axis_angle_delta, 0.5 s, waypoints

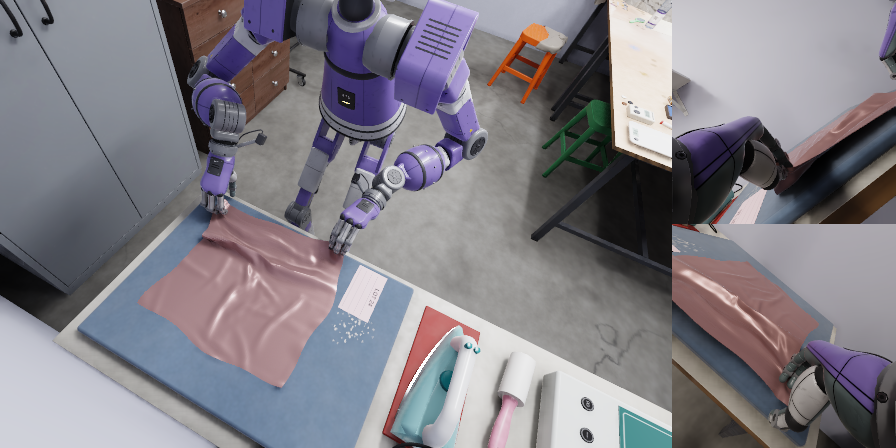R 398 -152 839, -9 0 -100, 99 15 -9, 40, tips 15 19 124, 21 75 125, 4 74 125, -12 75 121. L 383 157 856, 69 -10 -72, -71 10 -69, 0, tips 10 -48 121, 20 -52 125, 2 -57 126, -12 -49 122. Camera 809 266 1563, -56 -16 -81, -44 89 13

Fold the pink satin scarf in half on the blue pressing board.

right position: -1.5 -0.3 -1.2; rotation: 0.10 -0.99 -0.04 12.0; gripper: 3.9; thumb: -0.1 -0.1 0.0; index: -0.2 -0.2 0.1; middle: 0.0 0.0 0.0; ring: 0.0 0.0 0.0
left position: 0.1 0.1 0.0; rotation: 0.25 0.19 0.95 0.3; gripper: 0.0; thumb: 1.0 -2.9 -1.7; index: -0.1 2.2 -1.1; middle: 0.2 1.3 -0.7; ring: 0.0 -0.1 0.0
